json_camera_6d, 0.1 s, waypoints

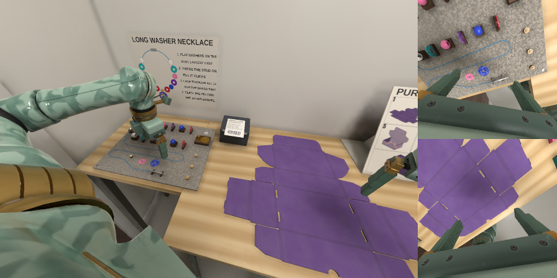R 366 126 275, 0 74 67, 79 41 -46, 110. L -184 20 515, -3 73 68, 69 51 -52, 110. Base. Head 38 42. Camera 453, 0 -74 -67
{"right": {"position": [0.366, 0.126, 0.275], "rotation": [0.617, -0.527, 0.585, 0.787, 0.413, -0.458], "gripper": 0.110}, "left": {"position": [-0.184, 0.020, 0.515], "rotation": [0.727, -0.453, 0.516, 0.686, 0.511, -0.519], "gripper": 0.110}, "base": [0.000, 0.000, 0.000], "head": [0.665, 0.734]}

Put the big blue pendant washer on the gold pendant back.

{"right": {"position": [0.366, 0.126, 0.275], "rotation": [0.617, -0.527, 0.585, 0.787, 0.413, -0.458], "gripper": 0.110}, "left": {"position": [-0.201, 0.028, 0.519], "rotation": [0.644, -0.512, 0.568, 0.765, 0.445, -0.466], "gripper": 0.110}, "base": [0.000, 0.000, -0.001], "head": [0.653, 0.738]}
